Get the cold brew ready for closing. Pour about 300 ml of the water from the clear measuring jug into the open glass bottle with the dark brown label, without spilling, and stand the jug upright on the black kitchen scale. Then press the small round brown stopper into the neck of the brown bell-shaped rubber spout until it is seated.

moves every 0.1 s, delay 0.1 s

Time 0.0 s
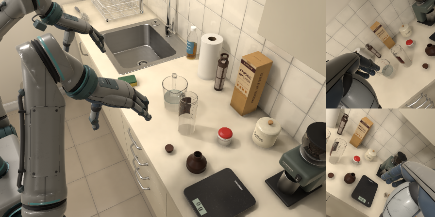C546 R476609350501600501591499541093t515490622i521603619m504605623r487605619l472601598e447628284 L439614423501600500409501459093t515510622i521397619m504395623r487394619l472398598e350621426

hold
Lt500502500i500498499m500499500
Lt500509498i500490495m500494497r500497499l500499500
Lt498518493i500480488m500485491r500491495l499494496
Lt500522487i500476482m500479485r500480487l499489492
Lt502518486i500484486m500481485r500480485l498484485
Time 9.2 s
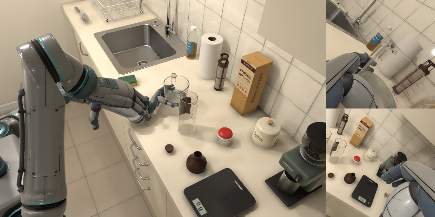C546 R476609350501600501591499541093t515490622i521603619m504605623r487605619l472601598e447628284 L516710480599505509509500400093t515515619i521383610m504387618r488386615l471395596e391685457

Lt501474504i500512505m500510503r500505502
Lt501472504i500511505m500510503
Li500510504m500511503r500503501l500501500
hold
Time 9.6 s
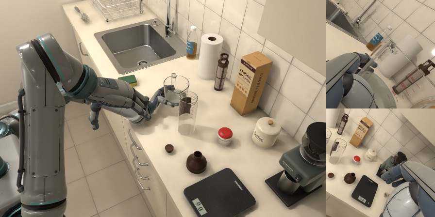C546 R476609350501600501591499541093t515490622i521603619m504605623r487605619l472601598e447628284 L516710480599505509509500400093t515513619i521387612m504388619r488388615l472394596e390685457

hold
Lt502472503r500502501l500501501
hold
hold
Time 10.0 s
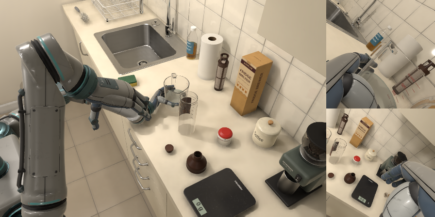C546 R476609350501600501591499541093t515490622i521603619m504605623r487605619l472601598e447628284 L516710480599505509509500400093t515513620i521387612m504388619r488388615l472396596e390685457

hold
L501494501499501500500
L501488503499502500500
L500478505500503500500
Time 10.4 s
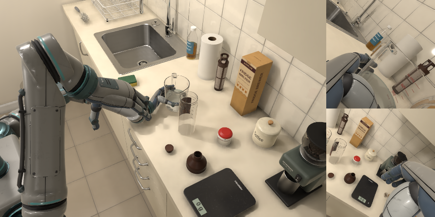C546 R476609350500600501591499541093t515490622i521603619m504605623r487605619l472601598e447628284 L516709481600505508508500400093t514513619i520387612m503388619r487388615l472396597e390684457

L499469505501503500500
L499461506502502500500
L499460506504500500500
L501460504508495501500t504472503i500508503r501503501
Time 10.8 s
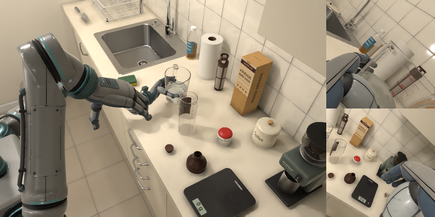C546 R476609350500600501591499541093t515490622i521603619m504605623r487605619l472601598e447628284 L516694483600505506505503400093t513513619i520387612m503388619r487388615l472396597e387678458

L503464501512490502500
L504467496515490502500
L503472493516491502500
L503476489516494502500
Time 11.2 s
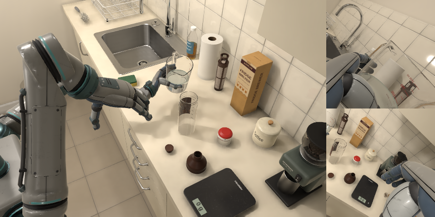C546 R476609350500600501591499541093t515490622i521603619m504605623r487605619l472601598e447628284 L517680483598506521519524405093t514513619i520387612m503388619r487388615l472396597e392670454

L504480485516497502500e507495493
L504483483516499503500e506495494
L504485482516500503500
L503487483516501503500
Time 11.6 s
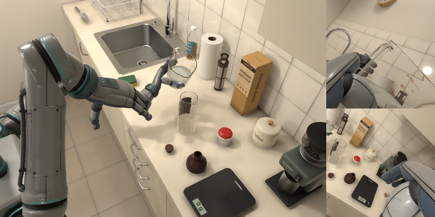C546 R476609350500600501591499541093t515490622i521603619m504605623r487605619l472601598e447628284 L519673476597504525520547414093t515512620i520387612m503388619r487388615l472396597e395667451

L503491484515501503500
L502494486514500503500
L502498488512500503500
L502498491510500502500t501472503i501508503m502510502r500502501
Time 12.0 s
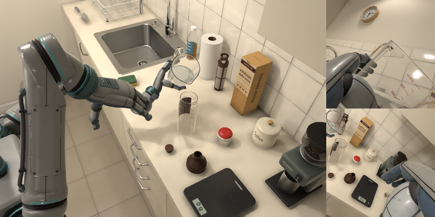C546 R476609350500600501591499541093t515490622i521603619m504605623r487605619l472601598e447628284 L520671470597504525517565426093t516512620i520387612m503388619r487388615l472396597e397665448

L501498493507500501500
hold
L499499499501500500500
L499498500
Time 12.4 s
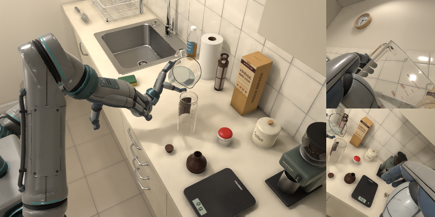C546 R476609350500600501591499541093t515490622i521603619m504605623r487605619l472601598e447628284 L521671469597503525516569430093t515513620i520387612m503388619r487388615l472396597e398665448

hold
hold
Lt500471503i501507503m502510502r500503501l500499500
L499498499
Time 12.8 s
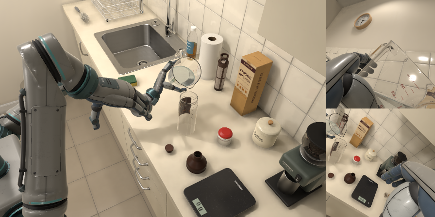C546 R476609350500600501591499541093t515490622i521603619m504605623r487605619l472601598e447628284 L521671469597503525516569430093t515513620i520387612m503389619r487388615l472396597e398665448

L499497499
hold
L499498499
hold
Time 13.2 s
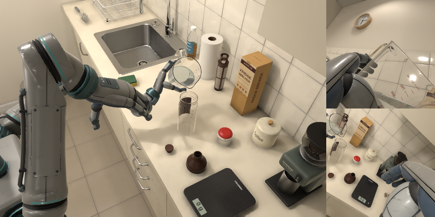C546 R476609350500600501591499541093t515490622i521603619m504605623r487605619l472601598e447628284 L520670468597503525516569430093t513513620i521387613m503389619r487389615l472395596e398664448

hold
hold
hold
Lt503470503i500506502r500501501
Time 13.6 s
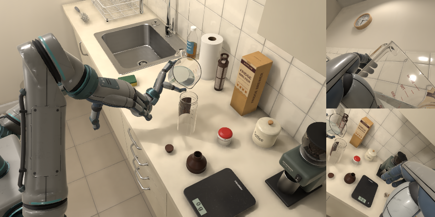C546 R476609350500600501591499541093t515490622i521603619m504605623r487605619l472601598e447628284 L520670468597503525516569430093t513513620i521388613m503389619r487389615l472395596e398664448

hold
hold
Lt503471503r500505502
L499498499501500500500
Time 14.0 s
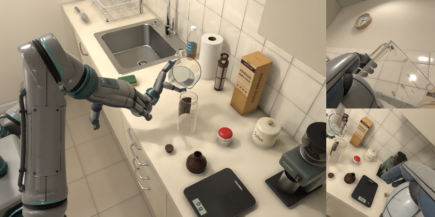C546 R476609350500600501591499541093t515490622i521603619m504605623r487605619l472601598e447628284 L520670468597503525516569430093t514513620i520387612m503389619r487388616l472395596e398664448

hold
hold
hold
hold
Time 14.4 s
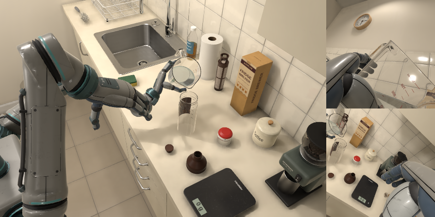C546 R476609350500600501591499541093t515490622i521603619m504605623r487605619l472601598e447628284 L520670468597503526516570430093t515513620i520387612m503389619r487389616l472395596e397664448

hold
Lt500471503i501505502r500503501
hold
hold
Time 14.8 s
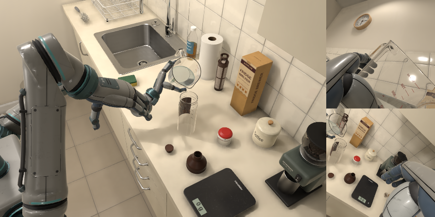C546 R476609350500600501591499541093t515490622i521603619m504605623r487605619l472601598e447628284 L520670468597503525516570430093t515513620i520387612m503389619r487389616l472395596e397664448

hold
hold
hold
hold
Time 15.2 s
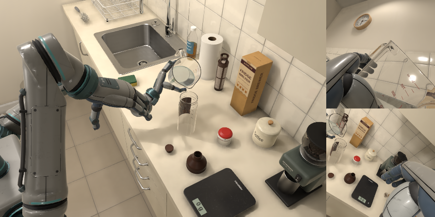C546 R476609350500600501591499541093t515490622i521603619m504605623r487605619l472601598e447628284 L520670468597503525516570430093t515513620i520387612m503389619r487389616l472395596e397664448

hold
hold
L499498499501500500500
L497495498506502501500
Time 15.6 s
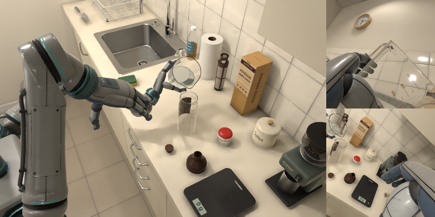C546 R476609350500600501591499541093t515490622i521603619m504605623r487605619l472601598e447628284 L520670468597503526516570430093t515513620i520387612m503389619r487389616l472395596e397664448

L495491496512503503500
L496490495514502503500
L499491495514501503500t500470503r501503501
L501494496512500503500
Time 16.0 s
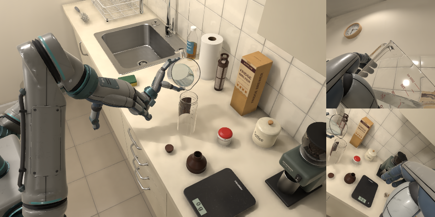C546 R476609350500600501591499541093t515490622i521603619m504605623r487605619l472601598e447628284 L519667467597503523511583445093t514513620i520387612m503389619r487389616l472395596e396662448

L501495497509500502500
L500496498506500501500
L499496499503500500500
hold
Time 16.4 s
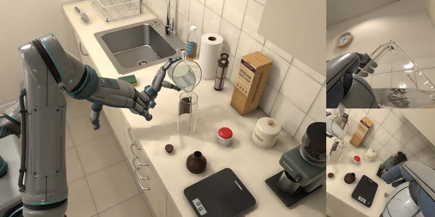C546 R476609350500600501591499541093t515490622i521603619m504605623r487605619l472601598e447628284 L520666466597502524509588453093t514513620i521387612m504389619r487389616l472395596e396661447

L499497499501500500500
L499498499502500500500
L499498499502500500500
L500497499502500501500
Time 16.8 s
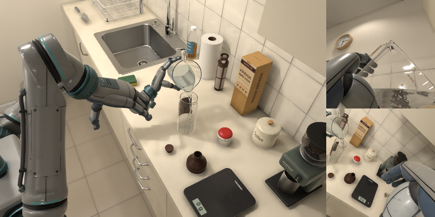C546 R476609350500600501591499541093t515490622i521603619m504605623r487605619l472601598e447628284 L520666466597502524509589455093t514513620i521387612m504389619r487389616l472395596e396660447

L500497499502500501500
L499497499502500500500
L499497499502500500500
hold
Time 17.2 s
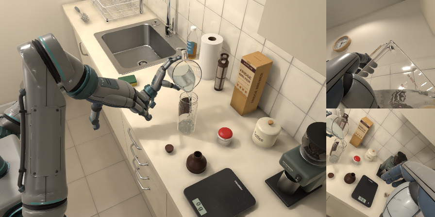C546 R476609350500600501591499541093t515490622i521603619m504605623r487605619l472601598e447628284 L520665466597502524509590457093t514513620i521387612m504389619r487389616l472395596e395660447

L499497499502500500500
hold
L500497499502500500500
L500497499502500501500
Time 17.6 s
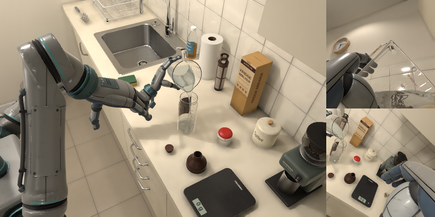C546 R476609350500600501591499541093t515490622i521603619m504605623r487605619l472601598e447628284 L520664465597502524508591459093t514513620i521387612m504389619r488389616l472395596e395660447

L500497499502500501500
L499497499502500500500
L499497498502500500500
L499497498502500500500
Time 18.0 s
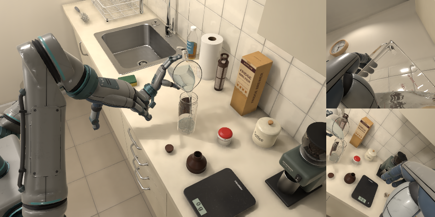C546 R476609350500600501591499541093t515490622i521603619m504605623r487605619l472601598e447628284 L520664465597502524508592462093t514513620i521387612m504389619r488389616l472395596e395659447

L500498499502501500500t502470503i500504502
L500498499502501501500
L500498499502500501500
L499497499
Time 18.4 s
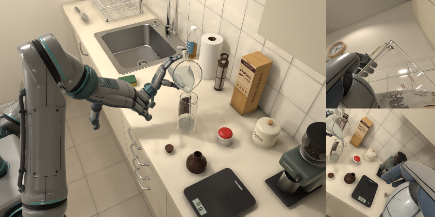C546 R476609350500600501591499541093t515490622i521603619m504605623r487605619l472601598e447628284 L520663465597502523507593465093t515513620i521386612m504389619r488389616l472395596e395659447

L499497499502500500500
L500497499502500500500
L500498499502500501500
L500498499502500501500t499470503
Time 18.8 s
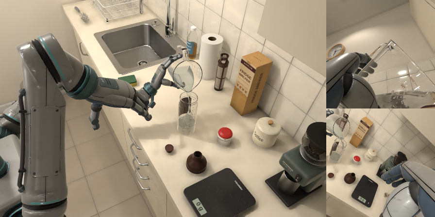C546 R476609350500600501591499541093t515490622i521603619m504605623r487605619l472601598e447628284 L520663464597502524506594467093t516513620i521386612m504389619r488389616l472395596e395658447

L499497499502500500500
L499497499502500500500
L500497499503500500500
L500497499e499502502
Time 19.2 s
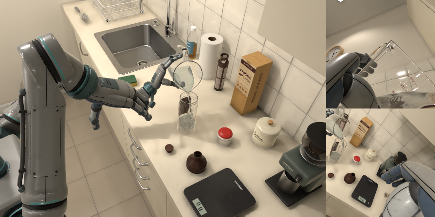C546 R476609350500600501591499541093t515490622i521603619m504605623r487605619l472601598e447628284 L520662464597502524506595470093t515512620i521386612m504388619r488389615l472395596e395658447

L500498498502500501500
L499498499502500501500
hold
L499502501496500499500
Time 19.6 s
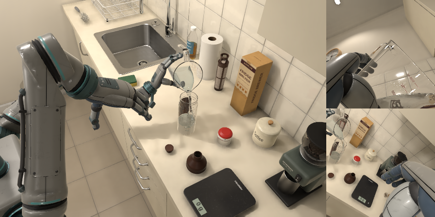C546 R476609350500600501591499541093t515490622i521603619m504605623r487605619l472601598e447628284 L520661464597502524505596472093t515512620i521386612m504388619r488389615l472395596e394658447

L499507503491500497500
L499511505486500496500
L499512505483500496500
L498510505481500496500
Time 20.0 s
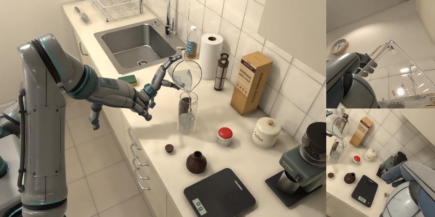C546 R476609350500600501591499541093t515490622i521603619m504605623r487605619l472601598e447628284 L520666466597502523509588454093t515512620i521386612m504388619r488389615l472395596e395661448

L498508504482500496500
L498506504484499497500
L499505503487499497500t500471503i501504502r500504502
L500502501493500498500
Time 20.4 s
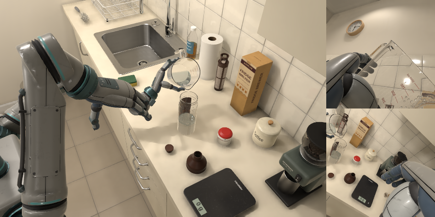C546 R476609350500600501591499541093t515490622i521603619m504605623r487605619l472601598e447628284 L519669468597503523514574434093t515512620i521386612m504388619r488388615l472395596e396663448

L500500500
L499498500500500500500r500506502
hold
hold
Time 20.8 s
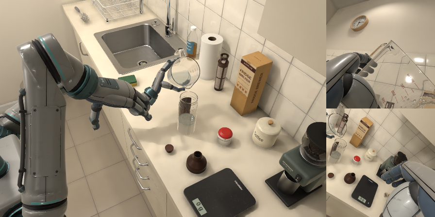C546 R476609350500600501591499541093t515490622i521603619m504605623r487605619l472601598e447628284 L519669468597503523514572432093t515512620i521386612m504388619r487389616l472395596e396663449

hold
hold
hold
hold
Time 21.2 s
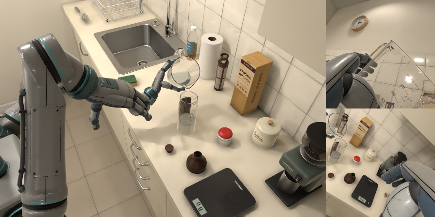C546 R476609350500600501591499541093t515490622i521603619m504605623r487605619l472601598e447628284 L519669468597503523514572432093t515512620i521386612m504388619r487389615l472395596e396663449

hold
hold
hold
hold
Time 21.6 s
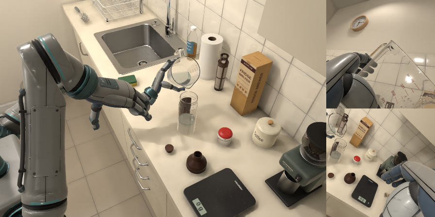C546 R476609350500600501591499541093t515490622i521603619m504605623r487605619l472601598e447628284 L519669468597503523514572432093t515512620i521386612m504388619r487389615l472395596e396663449

hold
hold
hold
hold
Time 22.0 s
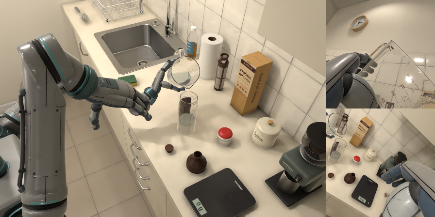C546 R476609350500600501591499541093t515490622i521603619m504605623r487605619l472601598e447628284 L519669468597503523514572432093t515512620i521386612m504388619r487389615l472395596e396663449

L500497500498500500500
L499493500494500499500
L499487501490499498500t499471503i500504501m501511502r501505502
L499483501487499497500
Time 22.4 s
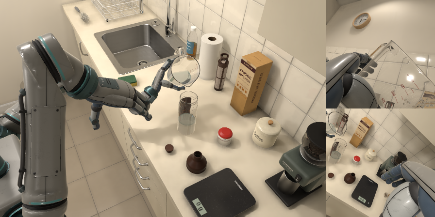C546 R476609350500600501591499541093t515490622i521603619m504605623r487605619l472601598e447628284 L519666468597503523515566426093t515512620i521386612m504388619r487389615l472395596e395662449

L499481500485499497500
L500480500483499497500
L500479499482499496500e500497499
L500481497482500496500
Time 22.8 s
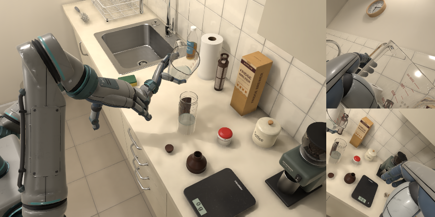C546 R476609350500600501591499541093t515490622i521603619m504605623r487605619l472601598e447628284 L519658468597504523519544412093t514512620i521386612m504388619r488388615l472395596e394660448

L501483494482502497500
L503485490483504497500
L504488485483506498500t501472503m501512503r500506502
L505490481484507498500
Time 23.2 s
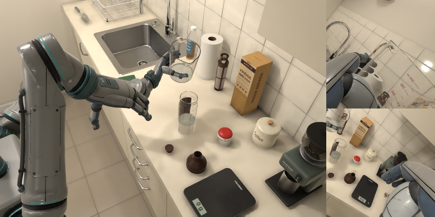C546 R476609350500600501591499541093t515490622i521603619m504605623r487605619l472601598e447628284 L520652463599506516515517403093t514512620i521386612m504388619r488388615l472395596e394659448

L507492473486509498500
L510495465489510499500
L513497458494512499500
L515498453498513499500e510505494
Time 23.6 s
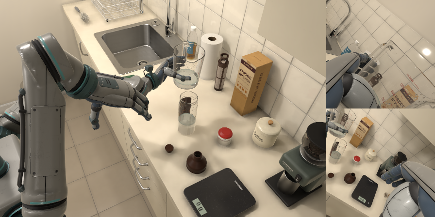C546 R476609350501600501591499541093t515490622i521603619m504605623r487605619l472601598e447628284 L525650448600505500500500400093t514511620i521386611m504387619r487388615l472395596e396658446

L516500451500513500500
L516501451500513500500
L515501452500512500500
L515503452501513500500
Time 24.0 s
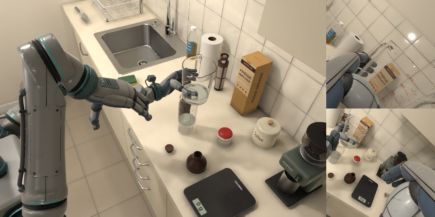C546 R476609350500600501591499541093t515490622i521603619m504605623r487605619l472601598e447628285 L532651426598505481481500402093t514511620i521386611m504387619r487388615l472395596e401660442

L515509452501513500500
L515516454500512500500
L514521456500512500500e516517490
L514524457500512500500
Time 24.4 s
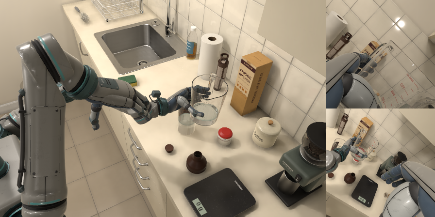C546 R476609350501600501591499541093t515490622i521603619m504605623r487605619l472601598e447628284 L538657404592506462462500407093t514511620i521386611m504387619r487388615l472395596e408665436

L514525458500511499500
L514524457500511499500
L514525457500512500500
L513525457500512500500
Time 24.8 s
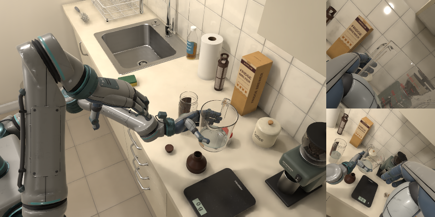C546 R476609350501600501591499541093t515490622i521603619m504605623r487605619l472601598e447628284 L544669385584506446446500416093t514511620i521386611m504387619r487388615l472395596e415672429

L513525458500511500500
L514524459500510500500
L513524461500510500500t501474503i500504502
L511524465500509500500
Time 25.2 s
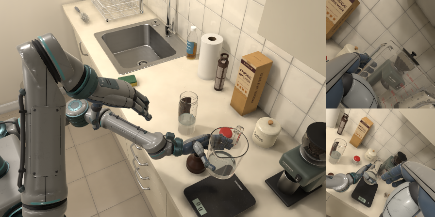C546 R476609350501600501591499541093t515490622i521603619m504605623r487605619l472601598e447628284 L550680366574506433433500426093t514511620i521386611m504387619r487388615l472395596e421681417

L507525476500506500500
L504527486500503500500
L502529493
L501529496e500525492
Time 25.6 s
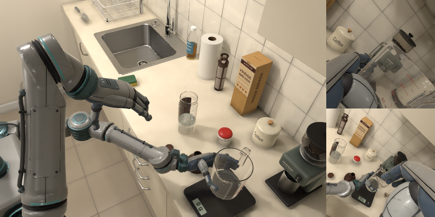C546 R476609350501600501591499541093t515490622i521603619m504605623r487605619l472601598e447628284 L552692358570506428428500430093t514511620i520386612m503388619r487388615l472395596e423690410

L500526496
L500523498500500500500
L500517498
L499513499
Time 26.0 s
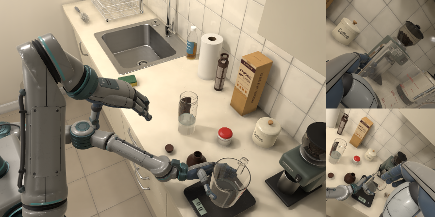C546 R476609350500600501591499541093t515490622i521603619m504605623r487605619l472601598e447628284 L553702357570506428428500430093t514511620i520386612m503388619r487388615l472395596e423698407

L499509499
L500507501
L500504500
hold
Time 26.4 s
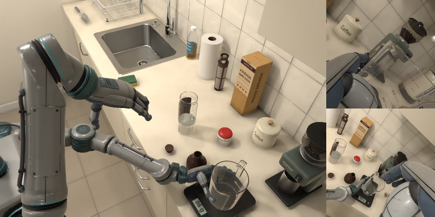C546 R476609350501600501591499541093t515490622i521603619m504605623r487605619l472601598e447628284 L553705357570505428428500430093t515511620i521386612m504387619r487389615l472395596e423700406

hold
L500501500
hold
hold
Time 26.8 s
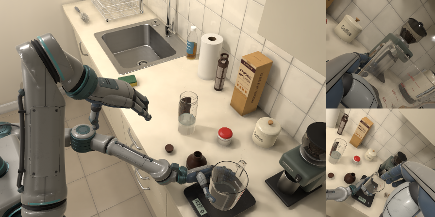C546 R476609350501600501591499541093t515490622i521603619m504605623r487605619l472601598e447628284 L552706357570505428428501430093t515511620i521386612m504387619r488388615l472395596e423700406

Lt499481502i500503501m500509502r500505502
L501501500t500494502i500501501m500503501r500502501
Lt499501499i500499499m500499499r500499499l500499499
L500501500t501503499i500497498m500497498r500497498l500497498
